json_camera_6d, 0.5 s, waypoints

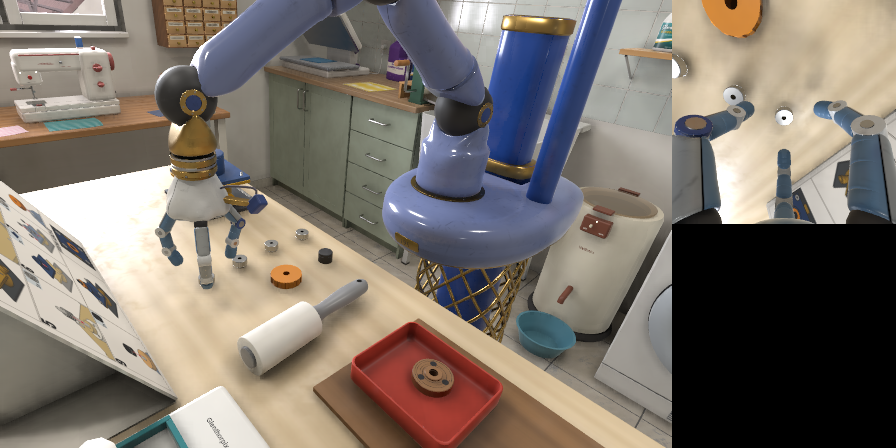R -204 59 632, -6 88 48, -66 32 -68, 76, tips 0 -46 146, 40 23 147, -40 23 146. Base. Camera 410, 6 -88 -48
{"arm": {"position": [-0.204, 0.059, 0.632], "rotation": [0.750, 0.359, -0.556, -0.658, 0.323, -0.680], "gripper": 0.076, "thumb": [0.000, -0.046, 0.146], "index": [0.040, 0.023, 0.147], "middle": [-0.040, 0.023, 0.146]}, "base": [0.000, 0.000, 0.000]}

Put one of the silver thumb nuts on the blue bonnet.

{"arm": {"position": [-0.205, 0.073, 0.638], "rotation": [0.750, 0.359, -0.556, -0.659, 0.323, -0.680], "gripper": 0.043, "thumb": [0.000, -0.028, 0.146], "index": [0.024, 0.014, 0.147], "middle": [-0.024, 0.014, 0.147]}, "base": [0.000, 0.000, 0.000]}
